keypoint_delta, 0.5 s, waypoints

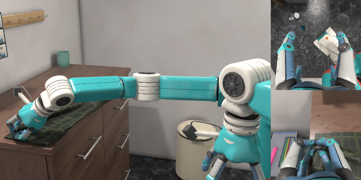R -366 423 770, -72 68 14, 63 56 53, 6, tips 0 -11 120, 10 0 120, 0 9 120, -7 0 118. L 186 362 445, 0 100 0, -51 0 86, 126, tips 0 73 123, 73 0 123, 0 -73 123, -73 0 123. Camera 1249, 0 35 94, 100 0 0

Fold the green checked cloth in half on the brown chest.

R500500500482483484518516515t500488503i514500503m500517504r483500504 L500500500
